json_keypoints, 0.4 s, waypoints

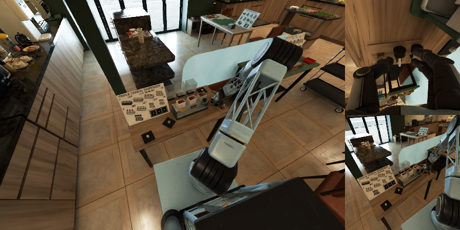R 644 -501 70, 39 -31 -87, 90 32 29, 46, tips 0 -36 176, 30 33 178, 0 33 178, -30 121 160. Base. Camera 11 181 938, 57 -18 -80, -30 -96 0
{"arm": {"points": [596.8, -463.2, 174.1, 614.0, -511.2, 60.6, 673.1, -490.1, 79.6], "thumb": [0.0, -35.7, 175.9], "index": [30.3, 33.4, 178.1], "middle": [0.0, 33.2, 178.0], "ring": [-30.3, 121.4, 160.0]}, "base": [0.0, 0.0, 0.000]}

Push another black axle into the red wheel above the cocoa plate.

{"arm": {"points": [595.5, -462.6, 152.5, 612.5, -510.7, 39.0, 671.9, -489.5, 58.0], "thumb": [0.0, -35.3, 176.0], "index": [30.3, 33.6, 178.1], "middle": [0.0, 32.8, 178.1], "ring": [-30.3, 124.9, 156.6]}}
